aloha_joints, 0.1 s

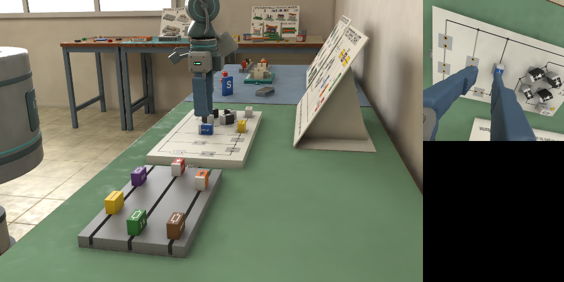R joints 10 50 103 1 26 23, 568 -95 89, 1 1 -100, 56 83 1, 32. Torso joints 280. Base. Camera 222 -1076 356, 33 89 -32, 94 -35 -2
[0.179, 0.871, 1.803, 0.018, 0.454, 0.394, 0.35, 0.280, 0.000, 0.000, 0.000]

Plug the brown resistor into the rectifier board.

[0.281, 0.848, 1.835, 0.017, 0.446, 0.441, 0.35, 0.280, 0.000, 0.000, 0.000]
